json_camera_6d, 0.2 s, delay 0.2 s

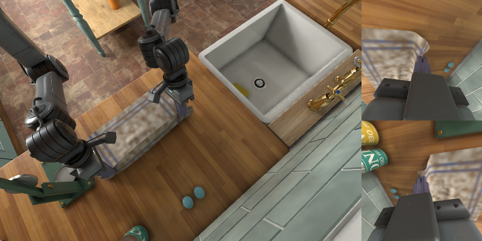R -226 160 521, 20 56 80, -62 -56 55, 2. L 3 -33 579, 12 62 78, 60 58 -55, 2. Base. Camera 1549, -3 -32 -95
{"right": {"position": [-0.226, 0.160, 0.521], "rotation": [-0.757, 0.610, -0.235, -0.621, -0.559, 0.549], "gripper": 0.002}, "left": {"position": [0.003, -0.033, 0.579], "rotation": [0.791, -0.533, 0.300, 0.600, 0.579, -0.553], "gripper": 0.002}, "base": [0.000, 0.000, 0.000]}

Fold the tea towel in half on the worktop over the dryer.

{"right": {"position": [-0.278, 0.103, 0.531], "rotation": [-0.776, 0.581, -0.246, -0.541, -0.411, 0.734], "gripper": 0.000}, "left": {"position": [-0.051, -0.093, 0.590], "rotation": [0.832, -0.436, 0.343, 0.526, 0.421, -0.739], "gripper": 0.000}, "base": [0.000, 0.000, 0.000]}
